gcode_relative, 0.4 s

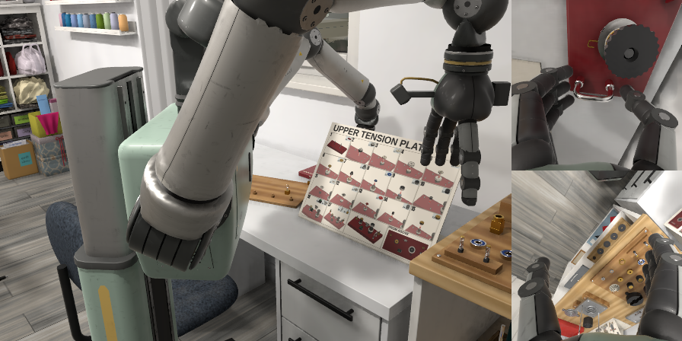R 467 -131 376, 0 0 -100, 0 100 0, 126, tips 0 -75 145, 23 74 147, 0 74 147, -23 74 147. L 426 674 50, -5 -2 -100, 64 77 -4, 67, tips 0 41 145, 23 -39 146, 0 -44 146, -23 -39 146. Base. Camera 260 -788 629, -12 93 -35, 99 11 -4

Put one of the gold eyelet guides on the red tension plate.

T2 G91 G1 X0.1 Y-0.1 Z5.9 A0.0 B0.0 C0.0 S64.6
T2 M100 (middle) 0.0 2.4 0.0
